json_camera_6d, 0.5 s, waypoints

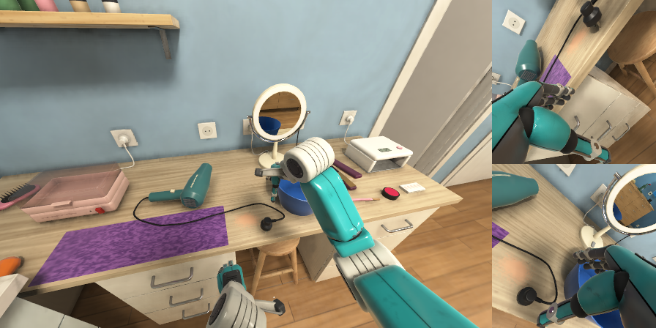R 63 59 415, -20 80 56, -1 -58 82, 63, tips 10 -8 81, 14 69 82, 3 70 83, -8 70 80, -19 69 68. L -20 271 361, 0 80 60, 21 59 -78, 63, tips 10 8 81, 14 -69 82, 3 -70 83, -8 -70 80, -19 -69 68. Head -12 37. Camera 489, 0 -80 -60
{"right": {"position": [0.063, 0.059, 0.415], "rotation": [-0.979, -0.158, -0.126, -0.012, -0.578, 0.816], "gripper": 0.063, "thumb": [0.010, -0.008, 0.081], "index": [0.014, 0.069, 0.082], "middle": [0.003, 0.070, 0.083], "ring": [-0.008, 0.070, 0.080], "little": [-0.019, 0.069, 0.068]}, "left": {"position": [-0.020, 0.271, 0.361], "rotation": [0.978, -0.125, 0.168, 0.209, 0.588, -0.781], "gripper": 0.063, "thumb": [0.010, 0.008, 0.081], "index": [0.014, -0.069, 0.082], "middle": [0.003, -0.070, 0.083], "ring": [-0.008, -0.070, 0.080], "little": [-0.019, -0.069, 0.068]}, "head": [-0.211, 0.644]}

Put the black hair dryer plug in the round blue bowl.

{"right": {"position": [0.063, 0.097, 0.443], "rotation": [-0.979, -0.157, -0.127, -0.012, -0.578, 0.816], "gripper": 0.063, "thumb": [0.010, -0.008, 0.081], "index": [0.014, 0.069, 0.082], "middle": [0.003, 0.070, 0.083], "ring": [-0.008, 0.070, 0.080], "little": [-0.019, 0.069, 0.068]}, "left": {"position": [-0.020, 0.309, 0.390], "rotation": [0.978, -0.126, 0.167, 0.209, 0.589, -0.780], "gripper": 0.063, "thumb": [0.010, 0.008, 0.081], "index": [0.014, -0.069, 0.082], "middle": [0.003, -0.070, 0.083], "ring": [-0.008, -0.070, 0.080], "little": [-0.019, -0.069, 0.068]}, "head": [-0.211, 0.647]}
